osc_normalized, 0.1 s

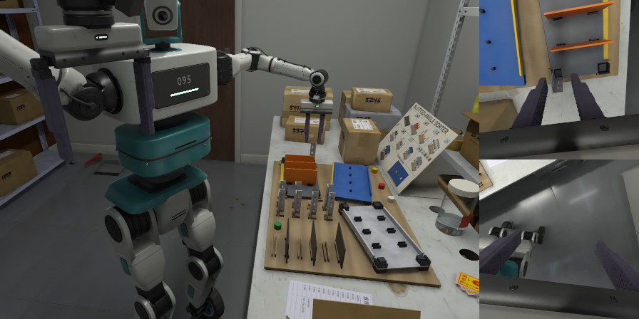R 371 -347 488, 0 0 -100, 0 -100 0, 128. L 239 619 156, 1 1 -100, -84 -54 -1, 41. Base. Camera 833 -583 684, -58 69 -44, 77 64 1

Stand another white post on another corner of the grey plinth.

[0.000, 0.000, 0.000, 0.000, 0.000, 0.000, -1.00, 0.037, -0.172, 0.008, -0.005, -0.001, 0.000, 0.40, 0.000, 0.000, 0.000]
